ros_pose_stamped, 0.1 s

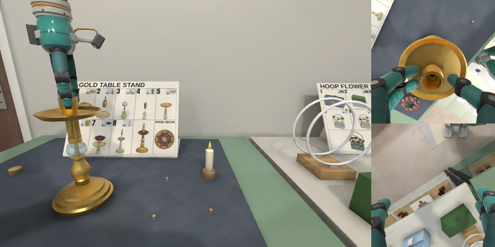R 424 -302 313, 0 0 -100, 0 100 0, 126, tips 0 -75 146, 12 74 147, -12 74 147. L 372 445 250, 0 0 -100, -47 -88 0, 43, tips 0 30 145, 12 -30 146, -12 -30 146. Base. Camera 188 49 296, 82 50 -26, 52 -85 0
right_pose: {position: {x: 0.4237, y: -0.3023, z: 0.3128}, orientation: {x: 0.000, y: 1.000, z: 0.001, w: 0.001}}
right_gripper: {position: 0.1261}
right_thumb: {thumb_x: 0.0000, thumb_y: -0.0749, thumb_z: 0.1456}
right_index: {index_x: 0.0115, index_y: 0.0737, index_z: 0.1467}
right_middle: {middle_x: -0.0115, middle_y: 0.0737, middle_z: 0.1467}
left_pose: {position: {x: 0.3717, y: 0.4448, z: 0.2495}, orientation: {x: 0.970, y: -0.244, z: 0.001, w: 0.000}}
left_gripper: {position: 0.0430}
left_thumb: {thumb_x: 0.0000, thumb_y: 0.0304, thumb_z: 0.1453}
left_index: {index_x: 0.0115, index_y: -0.0297, index_z: 0.1464}
left_middle: {middle_x: -0.0115, middle_y: -0.0296, middle_z: 0.1463}
base: {forward: 0.0000, left: 0.0000, turn_left: 0.000}

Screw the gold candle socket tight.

right_middle: {middle_x: -0.0115, middle_y: 0.0736, middle_z: 0.1468}
left_pose: {position: {x: 0.3723, y: 0.4452, z: 0.2496}, orientation: {x: 1.000, y: 0.006, z: 0.001, w: 0.000}}
left_gripper: {position: 0.0434}
left_thumb: {thumb_x: 0.0000, thumb_y: 0.0305, thumb_z: 0.1452}
left_index: {index_x: 0.0115, index_y: -0.0298, index_z: 0.1464}
left_middle: {middle_x: -0.0115, middle_y: -0.0297, middle_z: 0.1462}
base: {forward: 0.0001, left: -0.0001, turn_left: 0.000}
